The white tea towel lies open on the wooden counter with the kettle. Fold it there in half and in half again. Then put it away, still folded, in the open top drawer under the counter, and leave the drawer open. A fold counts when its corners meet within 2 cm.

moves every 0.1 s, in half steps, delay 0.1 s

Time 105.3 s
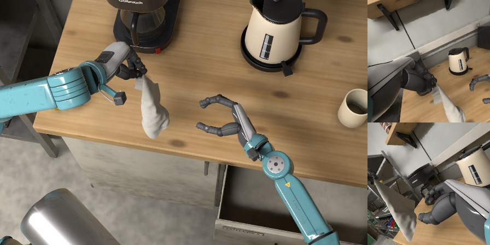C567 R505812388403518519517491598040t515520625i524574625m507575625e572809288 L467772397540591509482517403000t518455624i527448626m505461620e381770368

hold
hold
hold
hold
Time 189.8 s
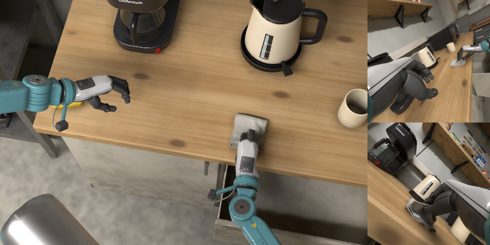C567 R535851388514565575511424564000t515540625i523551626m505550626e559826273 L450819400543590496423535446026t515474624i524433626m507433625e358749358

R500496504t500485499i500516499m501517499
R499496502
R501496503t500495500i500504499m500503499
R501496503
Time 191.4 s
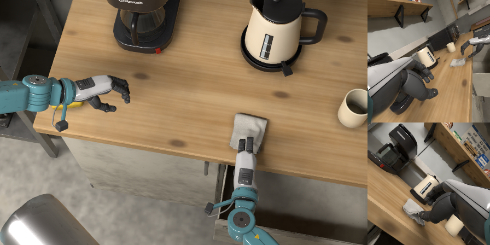C567 R532845376513571569512430570027t515526624i524568625m507567625e566814267 L450819400543590496423535446026t515474624i524433626m507433625e358749358

hold
hold
R503496514486500503500
R507492529470500505500
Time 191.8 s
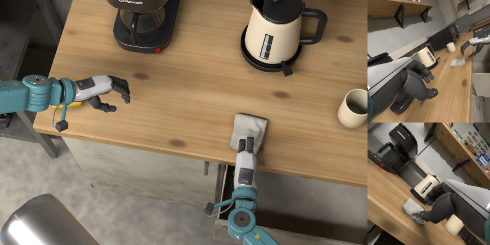C567 R533846376512573568513431572027t515526624i524568625m507567625e566813268 L450819400543590496423535446026t515474624i524433626m507433625e358749358

R509488536463500506500
R507490535463500506500
R505492535462500508500
R505494535462500508500
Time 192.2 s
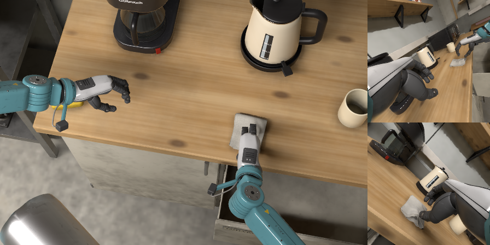C567 R534844383509588547515452587027t515526624i524568625m507567625e567811276 L450819400543590496423535446026t515474624i524433626m507433625e358749358

R506496533462500508500
R506500533463500506500
R506512537463500506500
R506522544465500507500
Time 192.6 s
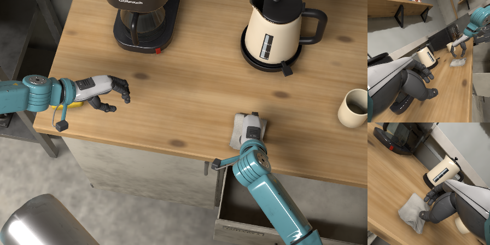C567 R535844389505598521517478596027t515526624i524568625m507567625e565810289 L450819400543590496423535446026t515474624i524433626m507433625e358749358

R507530542467500506500
R505534535472500506500
R502534520483500504500
R501528509
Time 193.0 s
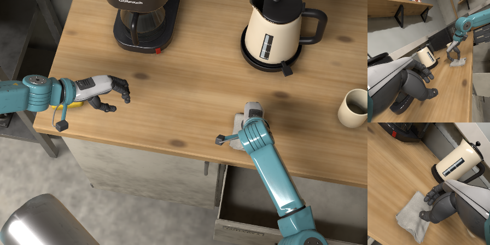C567 R536851396500600499517501598027t515526624i524568625m507567625e559812304 L450819400543590496423535446026t515474624i524433626m507433625e358749358

R500526500
R502522496
R500514489
R497506481
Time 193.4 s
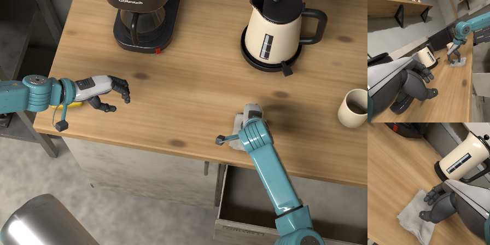C567 R536856396500600498517502598027t515526624i524568625m507567625e557814305 L450819400543590496423535446026t515474624i524433626m507433625e358749358

R497502477e511492483
R496502479i500499501m499500501
R497502486
hold
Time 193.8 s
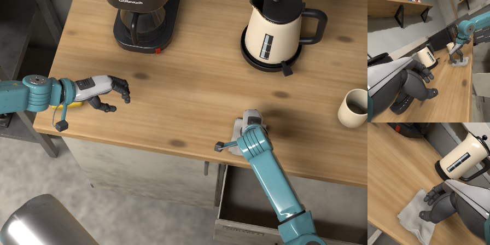C567 R536856392500600499517501598027t515526624i524568626m506568625e559813301 L450819400543590496423535446026t515474624i524433626m507433625e358749358

hold
hold
R498504488
R497504477
R497504471i500500499
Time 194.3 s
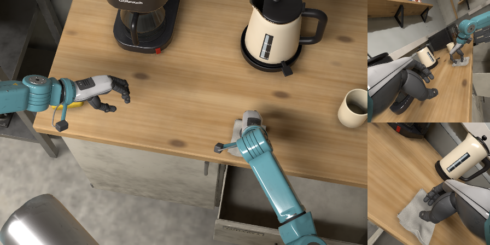C567 R535855391500600499517501598026t515526624i524567626m506567626e560813300 L450819400543590496423535446026t515474624i524433626m507433625e358749358

R494504472m500500499
R494504472
R494502472m501500500
R495494474500500500500
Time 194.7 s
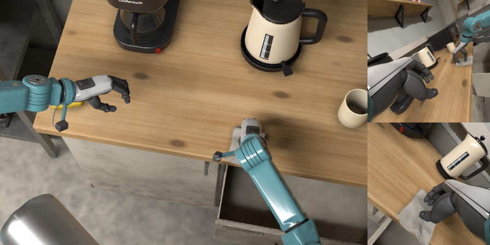C567 R534856385500600499517501598026t515526624i524567625m506567625e562812296 L450819400543590496423535446026t515474624i524433626m507433625e358749358

R498484480503500499500i501501500
R497468486510500498500
R498456488514500497500t500497500i500503500m500503500
R497460481523500497500t500491500i499508500m499509500
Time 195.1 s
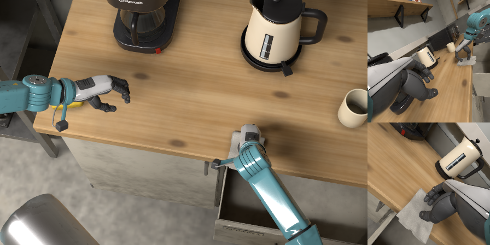C567 R534852381501600502517498598026t515526624i524568625m507567625e564810292 L450819400543590496423535446026t515474624i524433626m507433625e358749358

R496472472533500494500t500486500i499513500m499514500
R495482465537500494500t500483500i500516500m500517500
R494488463537500494500t500486500i500514500m500514500
R492490462537500494500m500508500
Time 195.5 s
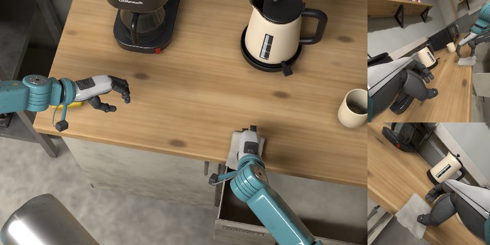C567 R533846377505597523517477596053t515513625i524581625m506581625e568806281 L450819400543590496423535446026t515474624i524433626m507433625e358749358

R492492462537500494500
R492498462537500494500
R493504465538498492500
R494512467538498492500
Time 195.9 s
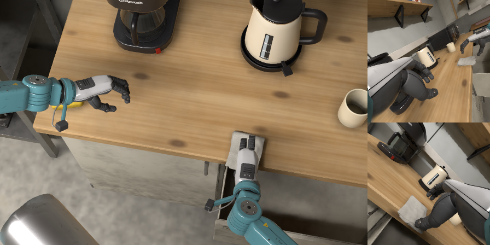C567 R532844369509587548516451586070t515504624i524589625m506589625e570802269 L450819400543590496423535446026t515474624i524433626m507433625e358749358

R495520470540500493500
R495526474539500494500e491530485
R495530476537500494500
R497536481535500493500
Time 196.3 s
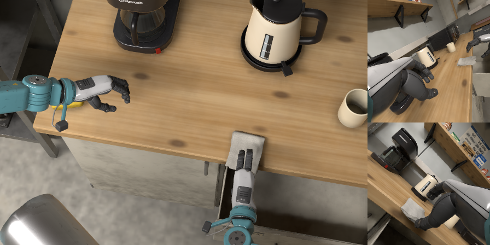C567 R531847364513570570512429569070t515504624i524589625m506589625e569804264 L450819400543590496423535446026t515474624i524433626m507433625e358749358

R496544488531500493500
R498550495526500495500
R500548500521500496500
R499532502512500496500
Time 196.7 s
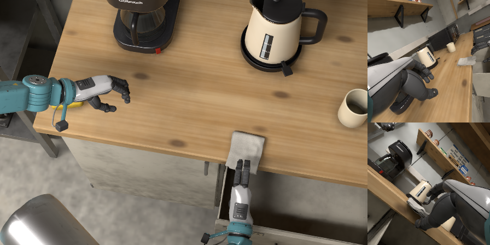C567 R530855361515552584509415551070t515504624i524589625m506589625e564816262 L450819400543590496423535446026t515474624i524433626m507433625e358749358

R499512502
hold
hold
R501498509t500506500i500493500m500494500
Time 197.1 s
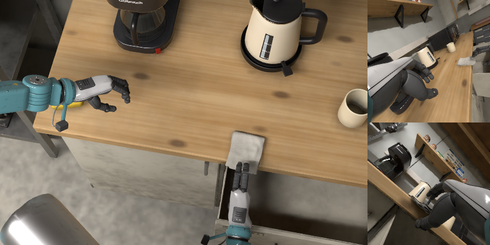C567 R530859362516547587508412546070t515504624i524589625m506589625e562821262 L450819400543590496423535446026t515474624i524433626m507433625e358749358

R502498516t500511500i500488500m500489500
R503498519t500512500i500487500m500488500
R503498519t500510500i500495500m500495500
R502498520t500503500i500496500m500495500
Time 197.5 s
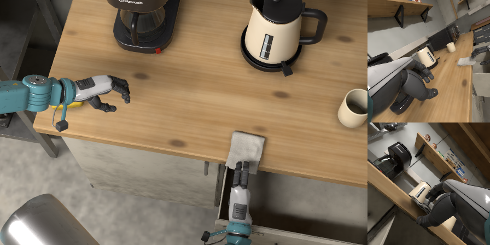C567 R530858364516547587508412546051t515513625i524578625m506579626e561822263 L450819400543590496423535446026t515474624i524433626m507433625e358749358

R502498520t500502500
R501498518i500499500m500498500
R501498518t500507499i500497500m500496499
R502498520t500501500i500499500m500499500
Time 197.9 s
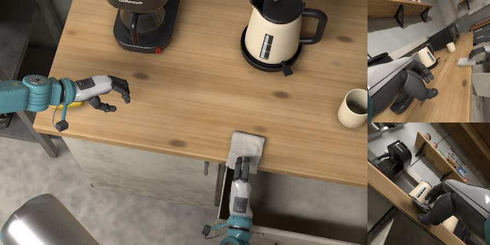C567 R531858368516547587508412547042t515518625i524575625m506575625e561823265 L450819400543590496423535446026t515474624i524433626m507433625e358749358

R503498519t500505499i500497500m500496499
Rt500501500m500498500
Rt500504500i500496500m500496500
R499500497i500496500m500496500
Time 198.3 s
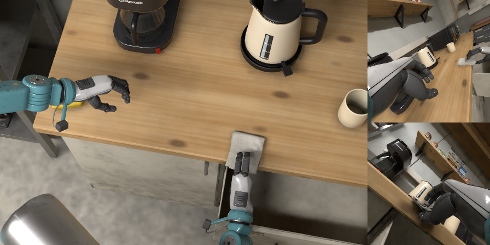C567 R531858372516547587508412547035t515522624i524572625m506571625e560824266 L450819400543590496423535446026t515474624i524433626m507433625e358749358

R500500496t500503500i500496500m500496500
Rt500503500i500496500m500496500
R499498497t500503500i500496500m500496500
R499498497t500503500i500496500m500496500
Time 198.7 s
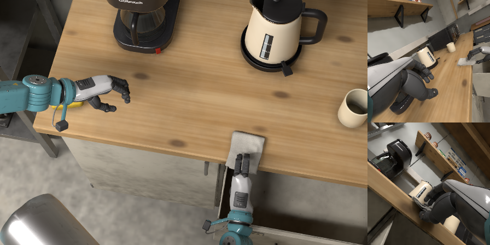C567 R531858371516547587508412547027t516526624i524567625m506567625e560824266 L450819400543590496423535446026t515474624i524433626m507433625e358749358

R500500496t499504500i500496500m500496500
R500500496i500496500m500496500
Rt500504500i500496500m500496500
R499500497t500504500i500496500m500496500
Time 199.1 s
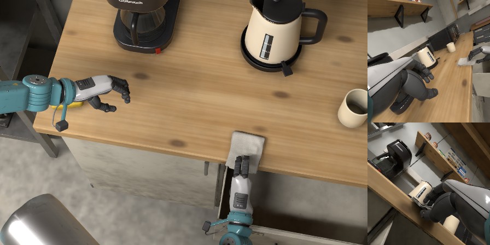C567 R531857371516547587508412547018t515530624i524562625m506562625e560824265 L450819400543590496423535446026t515474624i524433626m507433625e358749358

R499500497t500504500i500496500m500496500
R500498496t500504500i500495500m500496500
Rt500504500i500495500m500496500
Rt500504500i500495500m500496500
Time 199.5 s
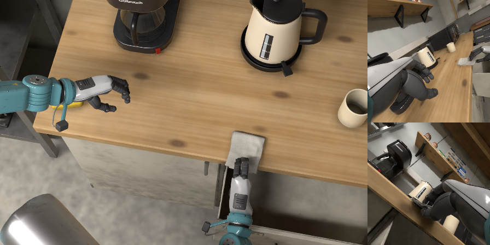C567 R531857370516547587508412547008t515534624i524557625m506557625e561823265 L450819400543590496423535446026t515474624i524433626m507433625e358749358

R500496500499500502500t500504500i500495500m500495500
R501478503486500503500t500504500i500495500m500495500
R502458505470500505500t500505500i500494499m500495500
R500448504463500506500t500506499i500494498m500494499
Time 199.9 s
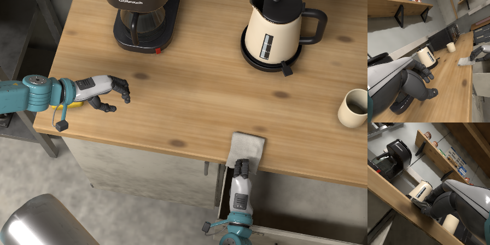C567 R531856370515550585509414550001t515537625i524553626m506552626e562821265 L450819400543590496423535446026t515474624i524433626m507433625e358749358

R499448502460500507500i499495498m500497498
R502452501460500507500t501513496i498493498m499494497
R503458497460500507500t501518494i496491497m499492495
R505464493460500507500t502519493m499491495
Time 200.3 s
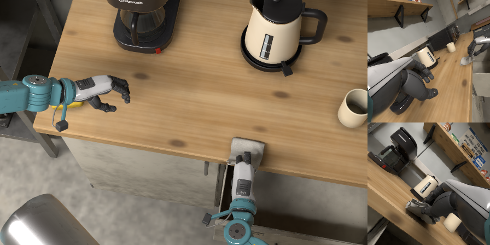C567 R531846370513573568512431571000t515537625i525550626m506551626e568807267 L450819400543590496423535446026t515474624i524433626m507433625e358749358

R504468491460500507500
R505470489460500507500
R506472490459500509500
R506472490459500509500
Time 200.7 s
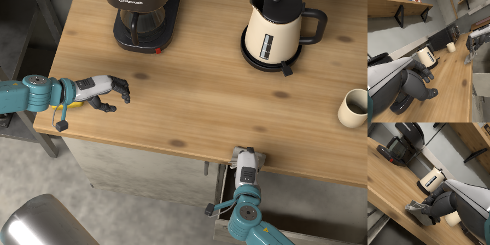C567 R532839367509589545515454588000t514537625i524549625m506550626e571797268 L450819400543590496423535446026t515474624i524433626m507433625e358749358

R506472490460502507500
R505472489460502507500
R505474489462500508500
R501484492476498505500
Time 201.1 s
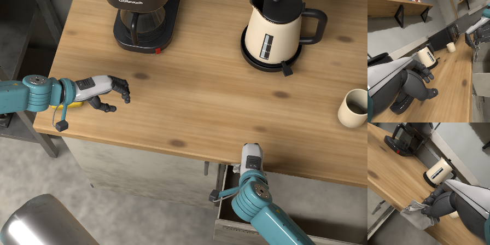C567 R533834364504598518518482597000t514537625i524549625m506550626e571796273 L450819400543590496423535446026t515474624i524433626m507433625e358749358

hold
R498500499497500501500
hold
hold
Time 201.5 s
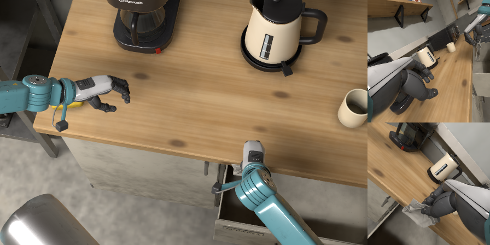C567 R533832363501600507517493598000t514537625i524549625m506550626e571796276 L450819400543590496423535446026t515474624i524433626m507433625e358749358

hold
hold
hold
hold
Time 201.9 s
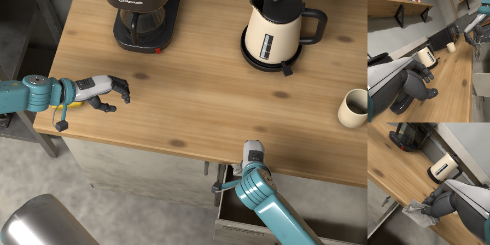C567 R533832363501600507517493598000t514537625i524549625m506550626e571797276 L450819400543590496423535446026t515474624i524433626m507433625e358749358

hold
hold
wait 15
R521506485484500502500
R541512469470500505500
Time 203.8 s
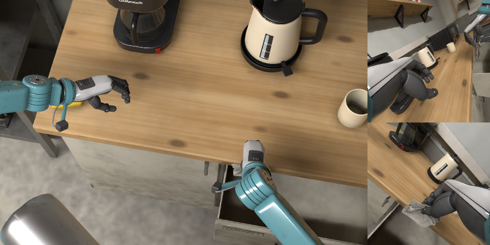C567 R533832363501600507517493598000t514537625i524549625m506550626e571797276 L450819400543590496423535446026t515474624i524433626m507433625e358749358

R550514462463500506500
R546518463460500507500
R540530467465500507500
R534548471470500505500
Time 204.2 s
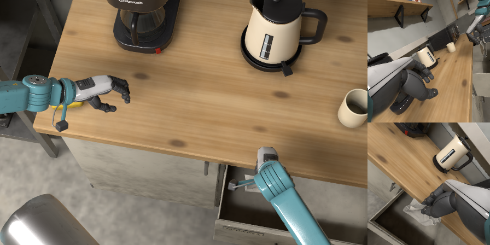C567 R542835355497598483517518597000t514537625i524549625m506550625e571794275 L450819400543590496423535446026t515474624i524433626m507433625e358749358

R523576475480500502500
R509598482488500502500
R502608486494500500500e497516497
R500610489496500500500
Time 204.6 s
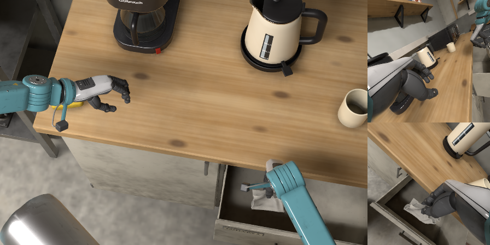C567 R547849349494594467516533593000t514537625i524549625m506550625e571796274 L450819400543590496423535446026t515474624i524433626m507433625e358749358

R500610494
R499612497498500499500
R500608500
R500606504500500500500
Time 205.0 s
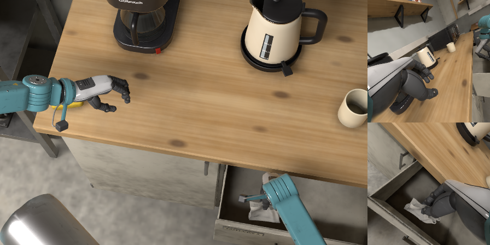C567 R547872348494593464516536592000t514537625i524549625m506550625e570803275 L450819400543590496423535446026t515474624i524433626m507433625e358749358

R501600507497500501500
R501596509496500500500
R502592512496500500500
R501586509496500500500
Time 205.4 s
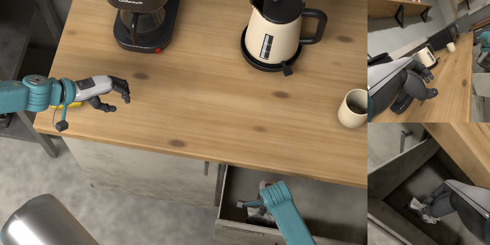C567 R547893349493592462516538591000t514537625i524549625m506550625e565814279 L450819400543590496423535446026t515474624i524433626m507433625e358749358

R502554505
hold
hold
hold
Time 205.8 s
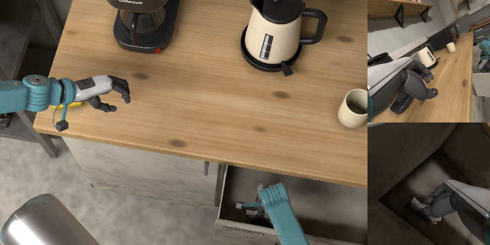C567 R547905350493591460516541590000t514537625i524549625m506550625e561821283 L450819400543590496423535446026t515474624i524433626m507433625e358749358

hold
R502516516503500499500
R505532530504500500500
R506540537505500498500
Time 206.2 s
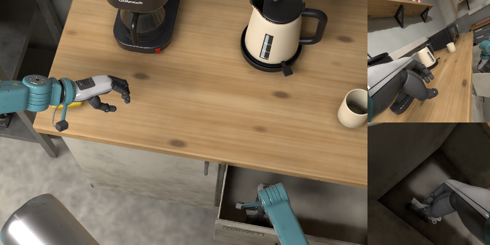C567 R548906351493592461516540590000t514537625i524549625m506550625e561822283 L450819400543590496423535446026t515474624i524433626m507433625e358749358

R507540535507500499500
R506538533507500499500
R505534530510500498500
R506534528510500498500
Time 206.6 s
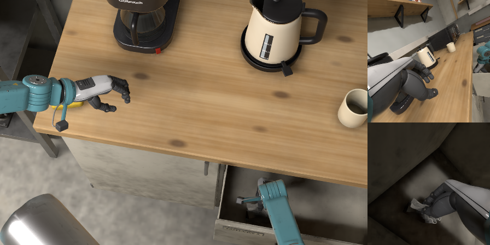C567 R549915358494593464516536592000t514537625i524549625m506550625e555828289 L450819400543590496423535446026t515474624i524433626m507433625e358749358

R505534524510500498500
R505534524510500498500
R503530523507500499500
R503518514504500500500
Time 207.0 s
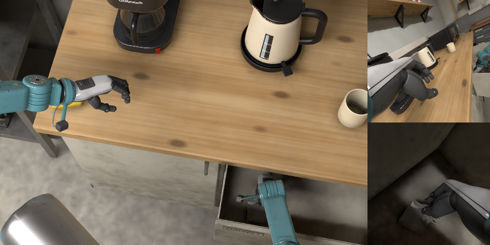C567 R550922364495595471517530594000t514537625i524549625m506550625e550832293 L450819400543590496423535446026t515474624i524433626m507433625e358749358

R502508505503500499500
R500502500
hold
hold
